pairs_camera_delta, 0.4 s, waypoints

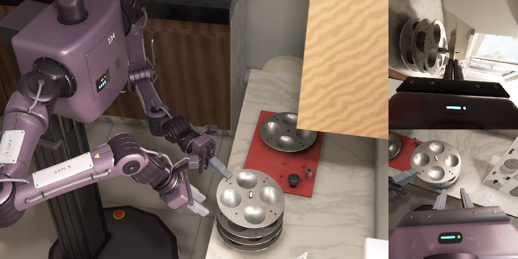R 18 187 1504, 61 50 61, 17 68 -72, 34. L 89 126 1643, 67 61 -42, 9 -62 -78, 2. Base. Camera 1387, -4 -72 -69

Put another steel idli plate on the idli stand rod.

R: position x=+0 y=+0 z=+0 | L: position x=+0 y=+20 z=+22 rotation rx=-5.1 ry=+3.8 rz=-3.7 grip=+16 | base forward=+0 left=+0 turn_left=+0.0
